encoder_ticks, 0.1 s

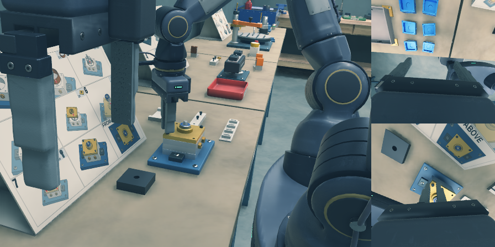R joints -6 27 14 111 -31 55 2, 403 -134 83, -2 -1 -100, 61 -79 0, 15. L joints -9 -11 -19 97 -23 90 -11, 303 385 283, 0 0 -100, 0 -100 0, 110. Torso joints 530. Base. Camera 167 624 402, 23 -90 -36, -96 -27 7
1985,2350,2203,3313,1690,2678,2069,15,1949,1922,1827,3152,1782,3068,1921,110,530,0,0,2048

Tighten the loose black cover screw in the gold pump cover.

2028,2356,2260,3315,1654,2688,1794,15,1949,1922,1827,3152,1782,3068,1921,110,530,0,0,2048
